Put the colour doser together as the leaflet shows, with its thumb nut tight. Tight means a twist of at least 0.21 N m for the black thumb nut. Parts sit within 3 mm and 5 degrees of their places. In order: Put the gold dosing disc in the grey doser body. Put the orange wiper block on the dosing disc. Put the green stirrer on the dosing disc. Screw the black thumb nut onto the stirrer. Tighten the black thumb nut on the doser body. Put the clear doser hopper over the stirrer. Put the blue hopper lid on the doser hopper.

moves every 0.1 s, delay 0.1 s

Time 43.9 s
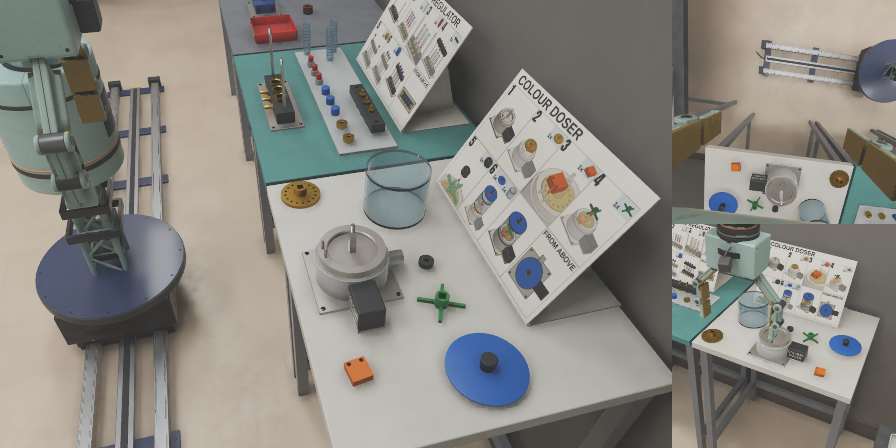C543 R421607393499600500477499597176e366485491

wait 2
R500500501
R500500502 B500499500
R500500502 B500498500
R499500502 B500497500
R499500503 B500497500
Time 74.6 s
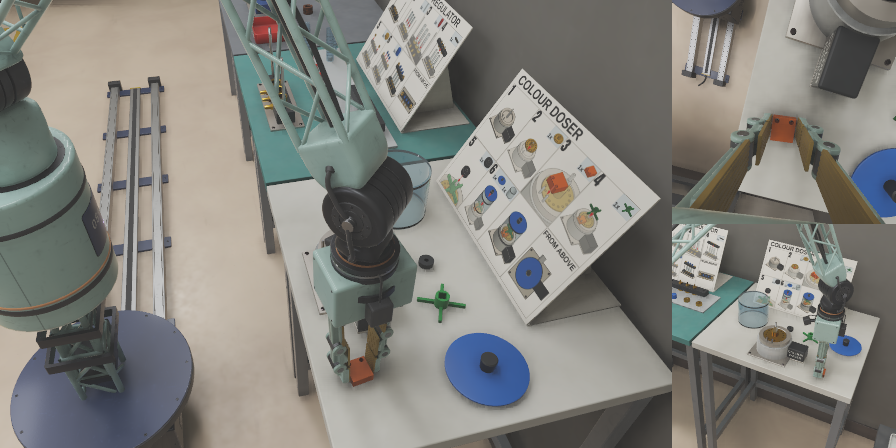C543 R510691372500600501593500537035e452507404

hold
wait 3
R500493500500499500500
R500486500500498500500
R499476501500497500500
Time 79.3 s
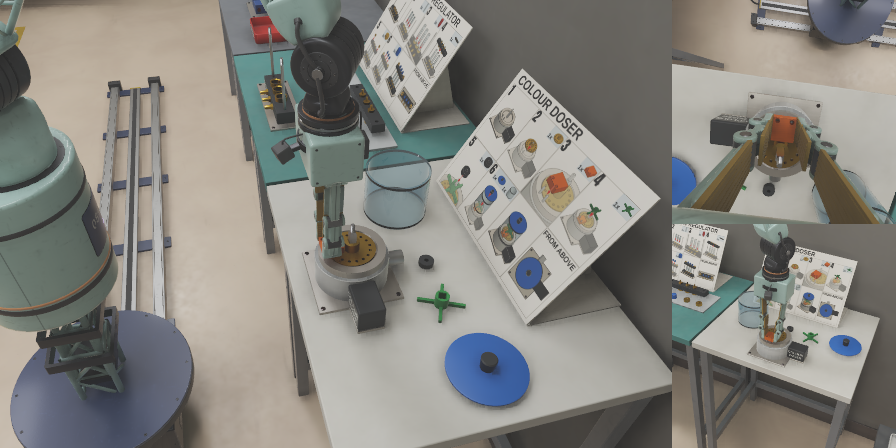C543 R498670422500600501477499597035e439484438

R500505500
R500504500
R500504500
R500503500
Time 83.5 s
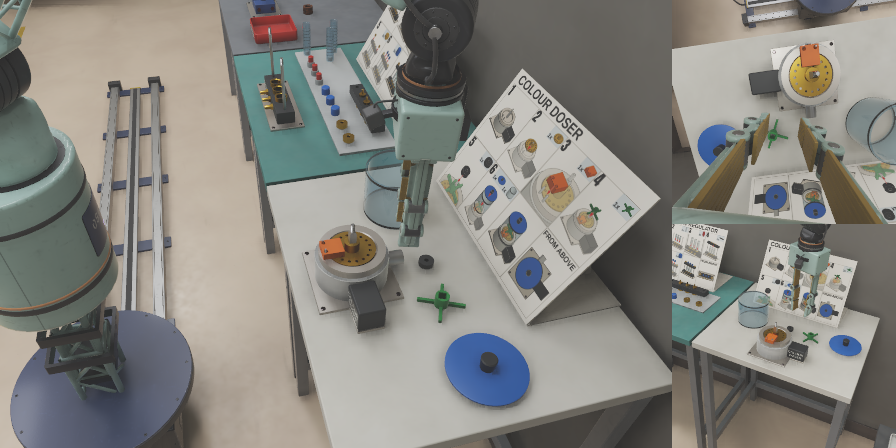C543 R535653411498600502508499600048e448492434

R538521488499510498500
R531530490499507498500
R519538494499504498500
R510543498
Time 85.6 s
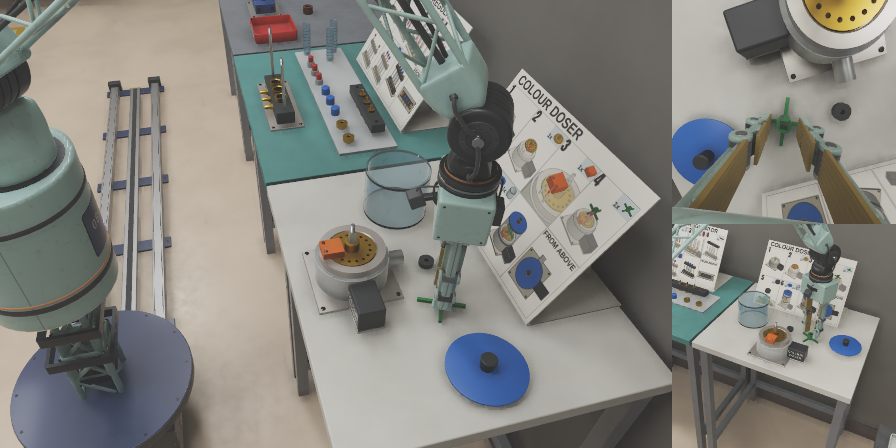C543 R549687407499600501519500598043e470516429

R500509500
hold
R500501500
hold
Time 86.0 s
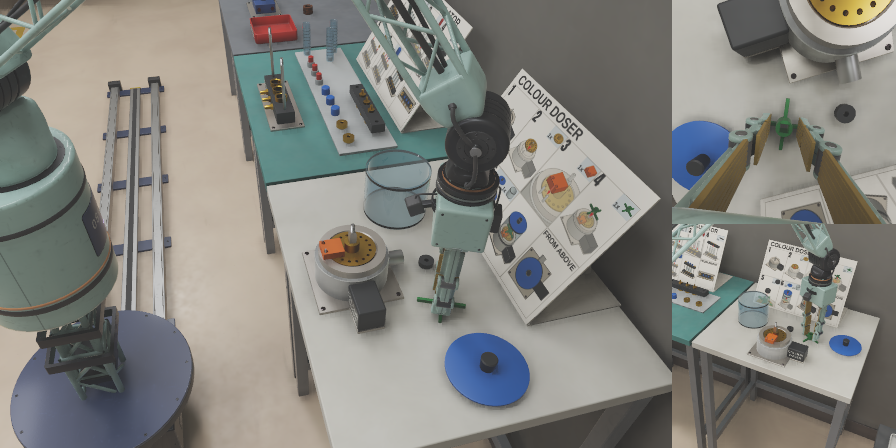C543 R549689407499600500519500598043e471518428

hold
R500500500500500500460
R500500500500500500460
R500500500500500500460
hold
R500500500500500500466
hold
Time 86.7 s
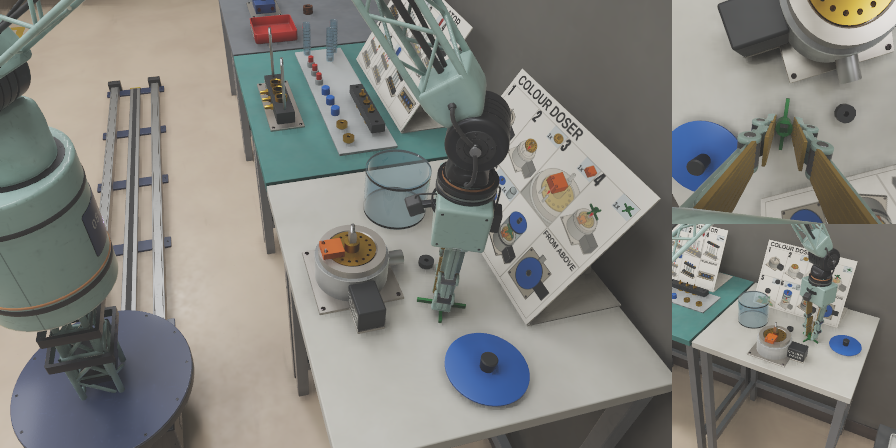C543 R549689407499600500519500598025e471517428

hold
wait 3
R500493500
R500486500
R499476501
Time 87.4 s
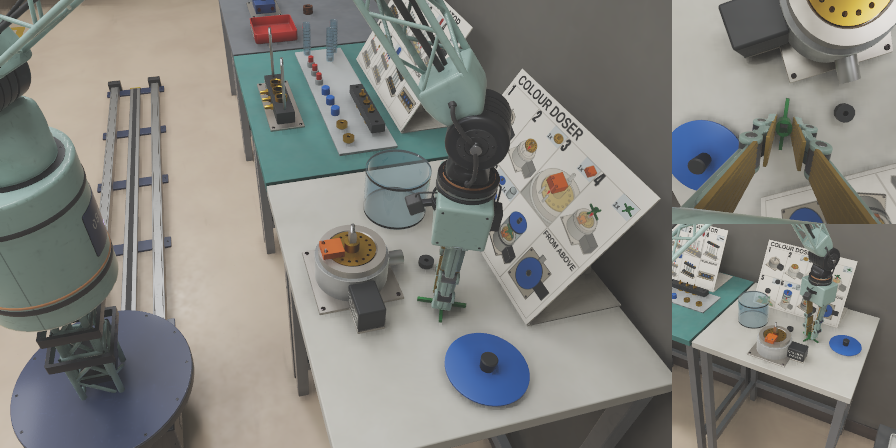C543 R549687407500600500519500598025e470516429

R500470501
R499461500
R498456500
R495453501
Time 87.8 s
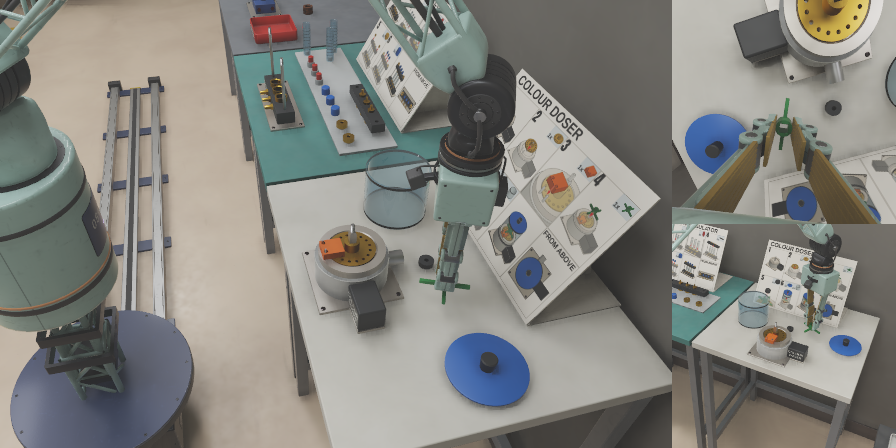C543 R548672407500600500519500598025e463507431

R491455504500498501500
R481462509501494501500
R471471513501490501500
R462480516500488501500
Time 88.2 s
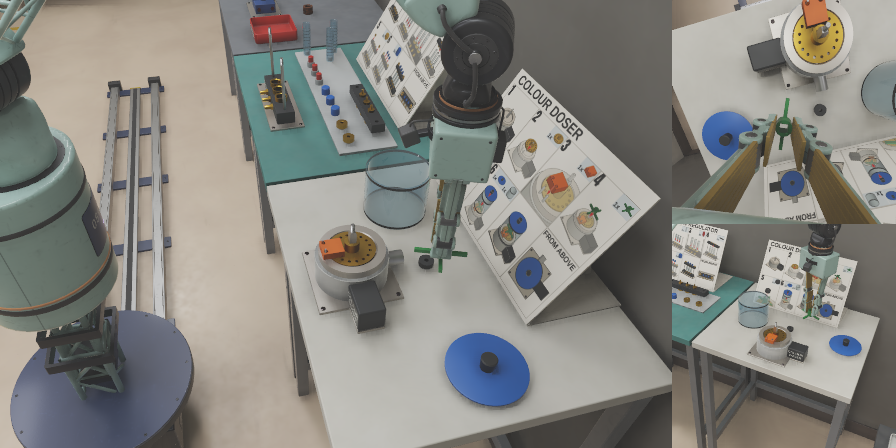C543 R541656410501600500512499599025e452495434

R458485518500487501500
R457488518500486502500
R458488518501486503500
R458490518501486503500
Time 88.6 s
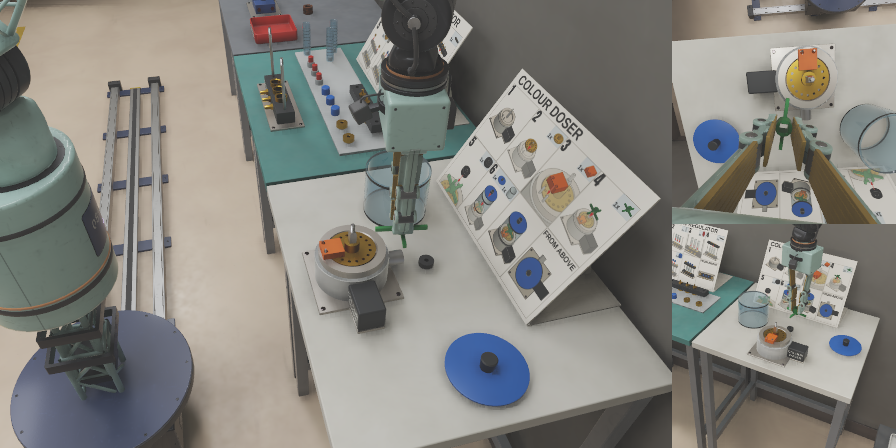C543 R524650418502600500492501600025e439483439

R459494517501487502500
R466505514501490502500
R477515511501494502500
R489520506
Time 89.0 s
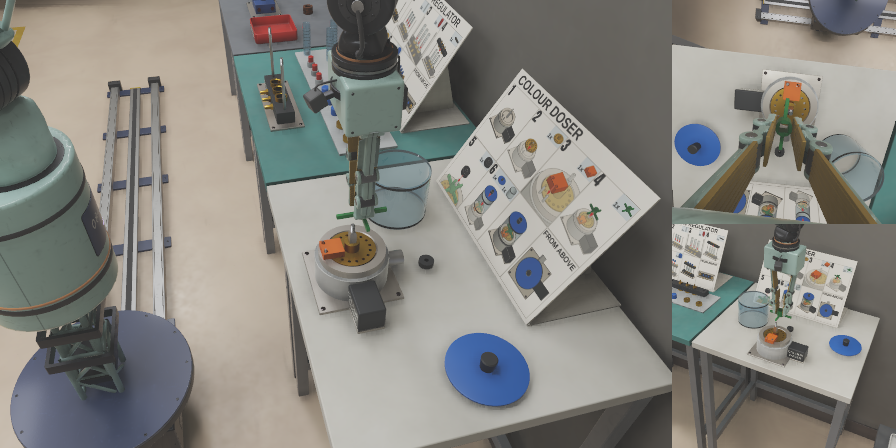C543 R510651424501600500478500597025e431478442

R495517503500499502500
R499509500
R501504500
hold
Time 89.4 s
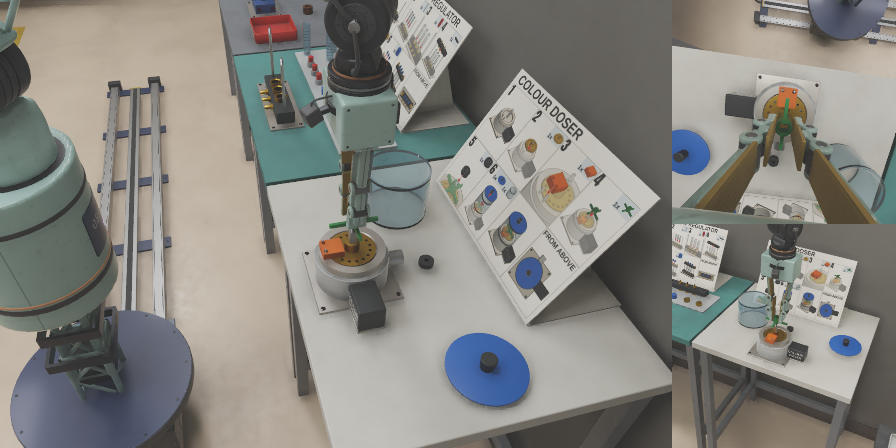C543 R509655424499600500477500597025e434480442

hold
R500501500
R499502501
R499504501
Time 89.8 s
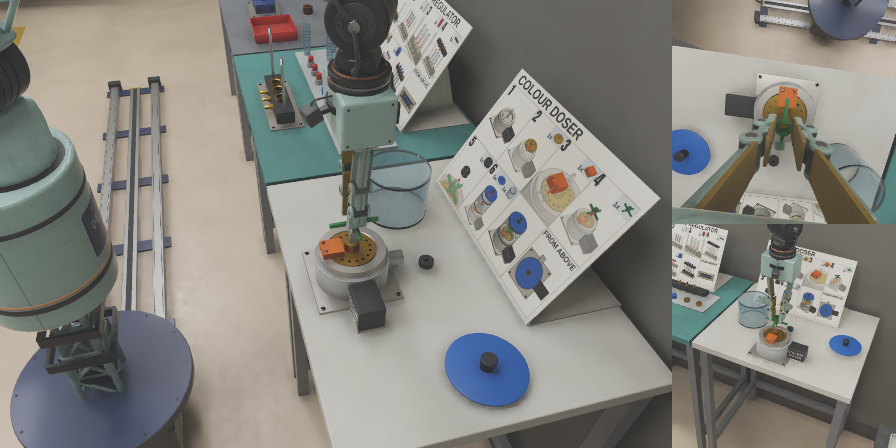C543 R509656425499600500477500597025e435480442

R499504501
R500506501
R500507501
R500507500
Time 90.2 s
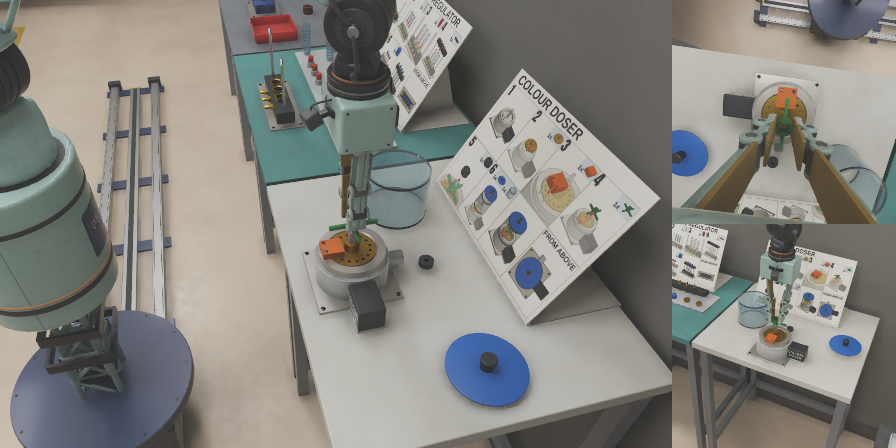C543 R509658425499600500477500597025e436481442

R499506500
R499504500
R500503500
hold
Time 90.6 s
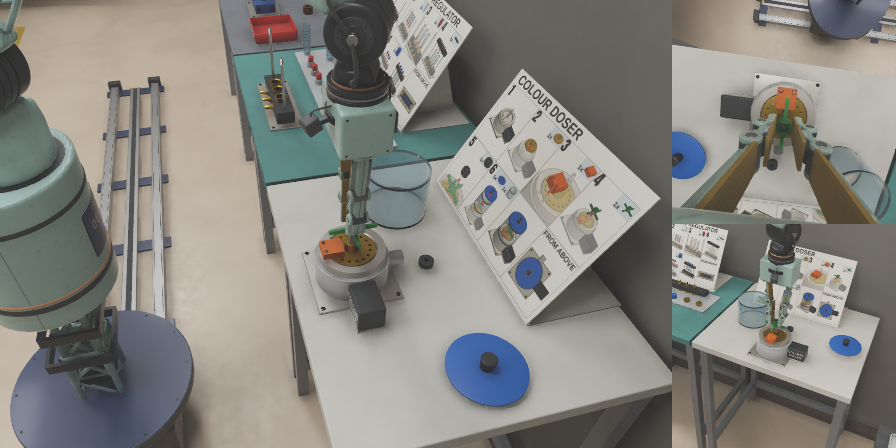C543 R508660425499600500477500597025e437482442

hold
hold
hold
R499501500
R499502500
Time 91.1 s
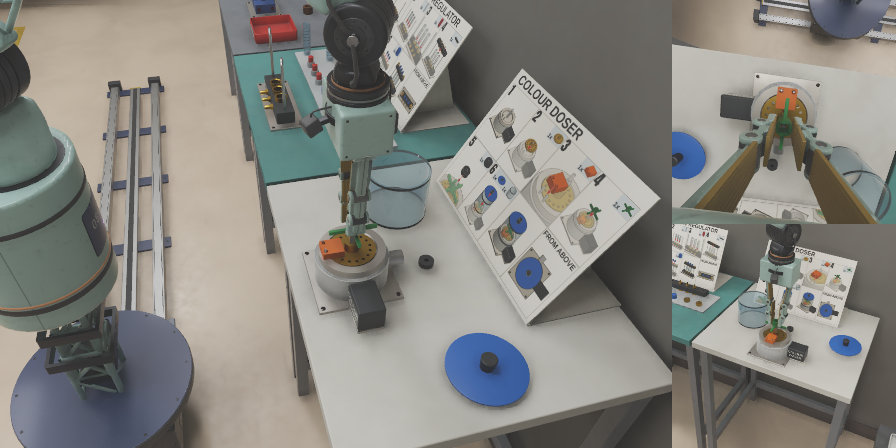C543 R508660425499600500477500597025e437482441

R500504500
R500504500
R500505500
R500504500
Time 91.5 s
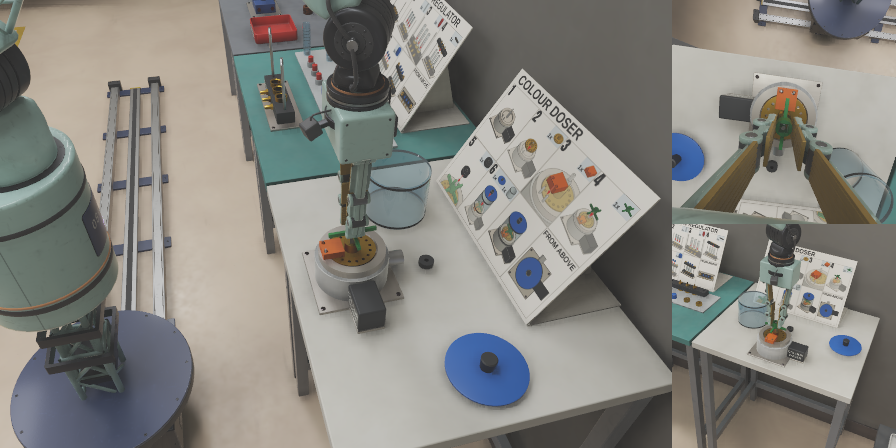C543 R508662425499600500477500597025e438483441

R500505500
R500505500
R501505500
R501505500
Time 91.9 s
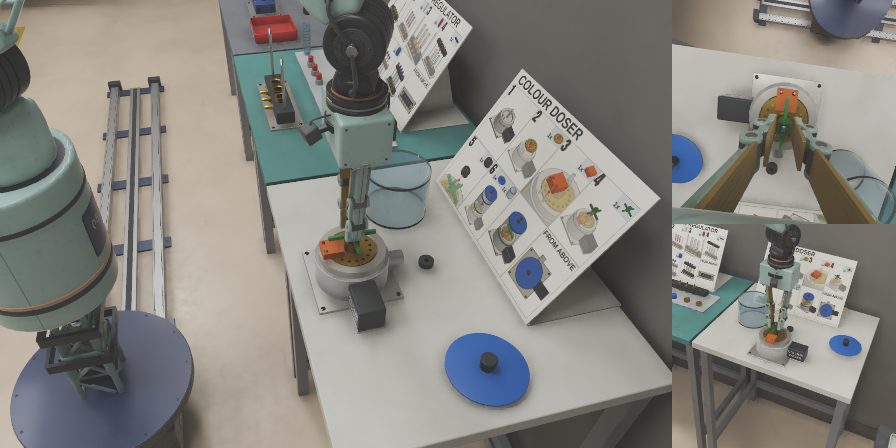C543 R508664425499600500477500597025e440484441

R500505500
R500505500
R500503500
R500502500
